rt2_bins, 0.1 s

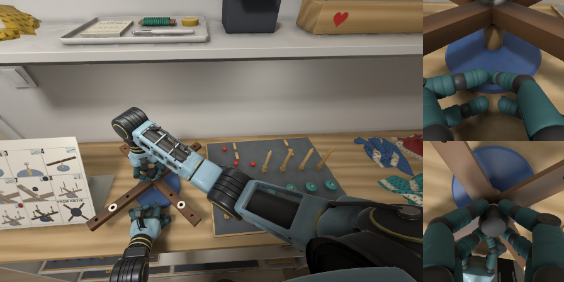R 521 16 113, -1 0 -100, -10 -99 0, 10, tips 19 -13 130, 19 13 130, -19 15 130, -19 -14 130. L 444 43 32, 86 -32 -40, -35 -94 0, 0, tips 2 0 132, 19 -13 105, -19 -13 106, -19 13 105. Base. Head -24 46. Camera 124 -32 625, 64 -28 -72, -41 -91 0

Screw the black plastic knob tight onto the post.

0 128 128 128 128 127 124 255 128 128 128 128 128 128 128 128 128 128 128 128 128 128 127 128 128 128 249 128 130 128 128 128 128 128 128 128 128 128 128 128 128 128 128 128
